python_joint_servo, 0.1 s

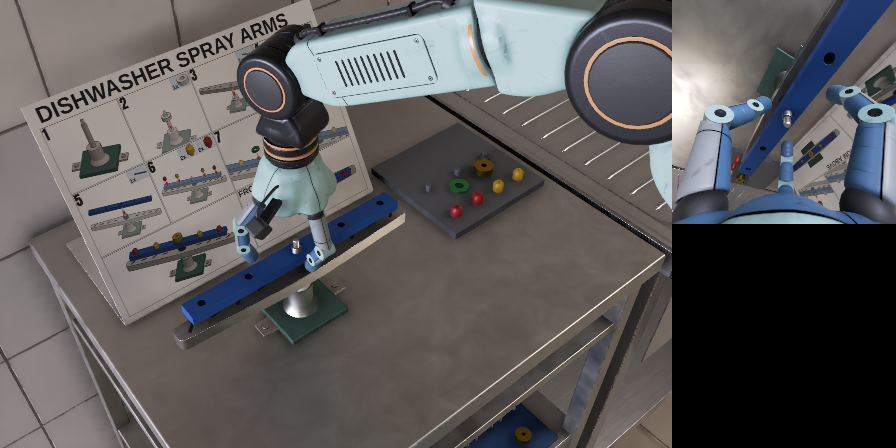R joints -33 35 74 -4 65 22, 486 319 113, -1 0 -100, 97 22 -1, 79, tips 0 -25 147, 48 33 147, -48 33 147. Torso joints 280. Camera -117 537 775, 66 -29 -70, -42 -91 -2
arm.servo_j([-0.576, 0.614, 1.297, -0.070, 1.131, 0.377])
arm.gripper.move(0.079)
arm.move_thumb(0.000, -0.025, 0.147)
arm.move_index(0.048, 0.033, 0.147)
arm.move_middle(-0.048, 0.033, 0.147)
torso.move(0.280)

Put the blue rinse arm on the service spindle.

arm.servo_j([-0.574, 0.618, 1.285, -0.069, 1.139, 0.374])
arm.gripper.move(0.106)
arm.move_thumb(0.000, -0.053, 0.145)
arm.move_index(0.055, 0.033, 0.147)
arm.move_middle(-0.055, 0.032, 0.147)
